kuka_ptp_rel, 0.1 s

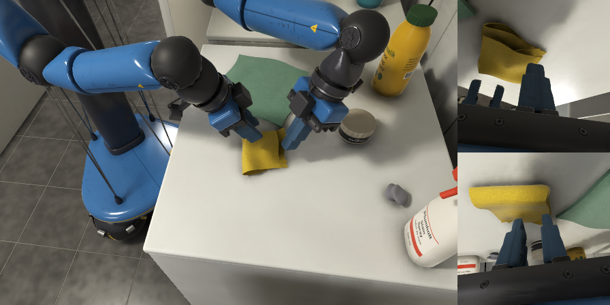R joints -30 32 79 17 -84 -30, 598 154 62, 23 47 -85, -88 47 2, 23. L joints 6 48 53 -155 107 77, 670 192 61, -9 -41 -91, 98 -22 0, 0. Torso joints 642. Camera 902 -106 554, -48 31 -82, 60 80 -5

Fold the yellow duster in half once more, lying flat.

R: PTP_REL {A1 -0.41, A2 0.92, A3 -0.32, A4 -2.58, A5 -2.88, A6 2.53}
R: GRIP(33.3)
L: PTP_REL {A1 0.01, A2 -0.04, A3 0.10, A4 0.01, A5 0.04, A6 0.01}
L: GRIP(0.1)
